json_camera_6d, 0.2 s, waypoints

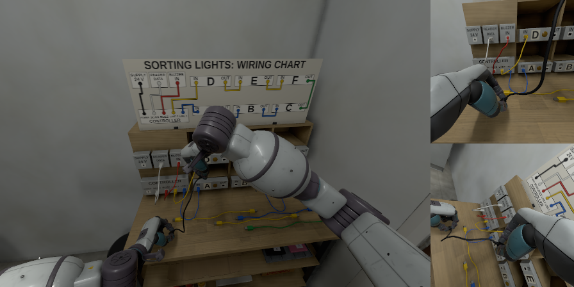R -48 105 562, 22 73 65, -71 -34 62, 0, tips 23 44 153, 26 70 155, 9 56 79. L -185 368 649, 40 52 75, 38 65 -65, 0, tips 21 -47 152, 25 -73 154, 8 -56 78. Base. Head 0 29. Camera 696, 0 -88 -48
{"right": {"position": [-0.048, 0.105, 0.562], "rotation": [-0.672, 0.595, -0.440, -0.706, -0.338, 0.622], "gripper": 0.000, "thumb": [0.023, 0.044, 0.153], "index": [0.026, 0.070, 0.155], "middle": [0.009, 0.056, 0.079]}, "left": {"position": [-0.185, 0.368, 0.649], "rotation": [0.834, -0.549, -0.057, 0.384, 0.651, -0.655], "gripper": 0.000, "thumb": [0.021, -0.047, 0.152], "index": [0.025, -0.073, 0.154], "middle": [0.008, -0.056, 0.078]}, "base": [0.000, 0.000, 0.000], "head": [-0.001, 0.501]}

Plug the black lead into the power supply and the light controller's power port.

{"right": {"position": [-0.064, 0.109, 0.562], "rotation": [-0.640, 0.622, -0.452, -0.736, -0.328, 0.592], "gripper": 0.000, "thumb": [0.026, 0.061, 0.148], "index": [0.027, 0.053, 0.149], "middle": [0.009, 0.056, 0.079]}, "left": {"position": [-0.201, 0.356, 0.641], "rotation": [0.863, -0.505, -0.021, 0.356, 0.636, -0.685], "gripper": 0.000, "thumb": [0.025, -0.064, 0.146], "index": [0.027, -0.056, 0.148], "middle": [0.008, -0.056, 0.078]}, "base": [0.000, 0.000, 0.000], "head": [-0.001, 0.501]}
